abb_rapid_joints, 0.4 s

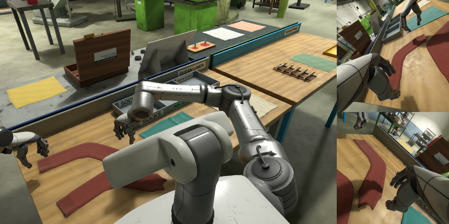R joints 78 46 -64 97 -117 68 -135, 643 -30 82, 0 -1 -100, 91 42 0, 46, tips 14 21 134, 25 82 135, 6 84 135, -11 85 131. L joints 43 59 -20 107 81 -80 -6, 656 309 104, -1 0 -100, -66 75 0, 48, tips 13 -19 134, 25 -83 136, 6 -84 135, -11 -85 131. Torso joints 655. Base. Camera -125 123 755, 74 -34 -58, -43 -90 -1
T_ROB_R: MoveAbsJ [77.5,45.6,-63.8,96.9,-117.3,68.2,-135.0], vmax, fine, tool0;
T_ROB_R: g_MoveTo 45.8;
T_ROB_R: Set_thumb [13.8,21.0,133.7];
T_ROB_R: Set_index [24.7,82.0,135.4];
T_ROB_R: Set_middle [6.4,84.2,135.3];
T_ROB_R: Set_ring [-11.2,84.6,131.4];
T_ROB_L: MoveAbsJ [42.7,58.6,-20.0,106.5,80.8,-80.3,-6.4], vmax, fine, tool0;
T_ROB_L: g_MoveTo 48.2;
T_ROB_L: Set_thumb [13.4,-18.9,134.1];
T_ROB_L: Set_index [24.7,-82.7,135.5];
T_ROB_L: Set_middle [6.4,-84.1,135.3];
T_ROB_L: Set_ring [-11.2,-84.6,131.3];
Set_torso [655.0];
Set_base [0.0,0.0,0.0];

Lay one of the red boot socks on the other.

T_ROB_R: MoveAbsJ [75.9,43.8,-64.6,96.0,-116.0,63.7,-141.9], vmax, fine, tool0;
T_ROB_R: g_MoveTo 49.3;
T_ROB_R: Set_thumb [13.4,17.9,134.2];
T_ROB_R: Set_index [24.7,83.7,135.1];
T_ROB_R: Set_middle [6.4,83.9,134.9];
T_ROB_R: Set_ring [-11.3,84.5,131.4];
T_ROB_L: MoveAbsJ [48.0,52.9,-23.6,93.0,86.8,-82.3,-27.4], vmax, fine, tool0;
T_ROB_L: g_MoveTo 49.1;
T_ROB_L: Set_thumb [12.9,-17.2,134.2];
T_ROB_L: Set_index [24.7,-83.3,135.6];
T_ROB_L: Set_middle [6.4,-83.8,134.9];
T_ROB_L: Set_ring [-11.2,-84.1,131.3];
Set_base [0.0,0.2,0.0];
